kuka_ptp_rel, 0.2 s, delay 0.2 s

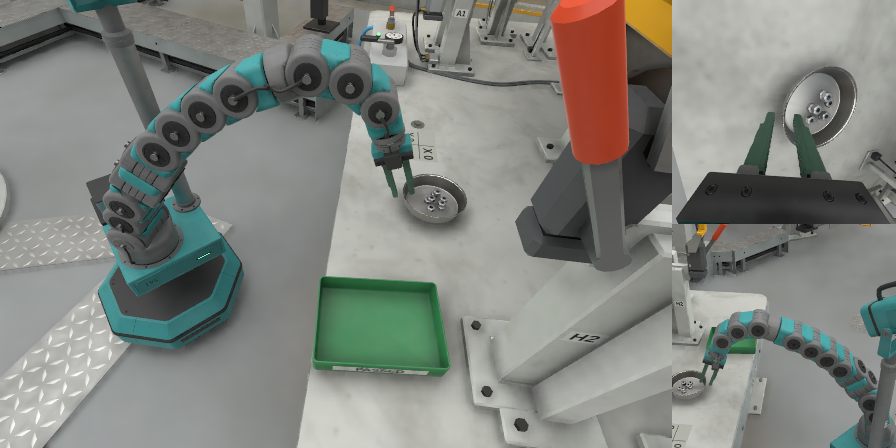R joints -41 13 -5 7 6 30 92, 530 528 51, 24 27 -93, 63 69 36, 27. Torso joints 112. Camera 872 37 579, -50 43 -75, 62 79 4

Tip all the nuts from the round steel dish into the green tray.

PTP_REL {A1 0.01, A2 0.02, A3 -0.03, A4 0.22, A5 0.04, A6 -0.31, A7 -0.06}
